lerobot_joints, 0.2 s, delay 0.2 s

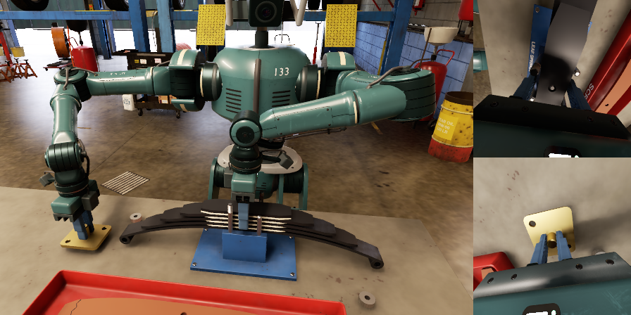R joints 94 75 -113 105 -94 72 -60, 401 -399 36, 0 0 -100, -100 -2 0, 18. L joints 101 15 -105 105 -82 76 -1, 381 1 118, 0 0 -100, 100 2 0, 59. Torso joints 406. Base. Camera 934 64 540, -88 -13 -45, -15 99 0
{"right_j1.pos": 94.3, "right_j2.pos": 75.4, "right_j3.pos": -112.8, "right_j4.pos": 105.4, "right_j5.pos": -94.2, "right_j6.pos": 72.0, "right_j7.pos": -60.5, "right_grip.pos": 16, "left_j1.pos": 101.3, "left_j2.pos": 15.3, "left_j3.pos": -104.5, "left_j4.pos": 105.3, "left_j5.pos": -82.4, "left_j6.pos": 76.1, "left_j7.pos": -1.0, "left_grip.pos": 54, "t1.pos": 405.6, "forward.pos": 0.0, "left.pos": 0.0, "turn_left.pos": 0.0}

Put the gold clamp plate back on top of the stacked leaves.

{"right_j1.pos": 100.9, "right_j2.pos": 73.4, "right_j3.pos": -108.0, "right_j4.pos": 112.9, "right_j5.pos": -90.3, "right_j6.pos": 82.1, "right_j7.pos": -52.0, "right_grip.pos": 7, "left_j1.pos": 104.5, "left_j2.pos": 16.2, "left_j3.pos": -101.2, "left_j4.pos": 105.4, "left_j5.pos": -78.2, "left_j6.pos": 79.6, "left_j7.pos": -2.0, "left_grip.pos": 54, "t1.pos": 407.5, "forward.pos": -0.1, "left.pos": -0.2, "turn_left.pos": 0.0}
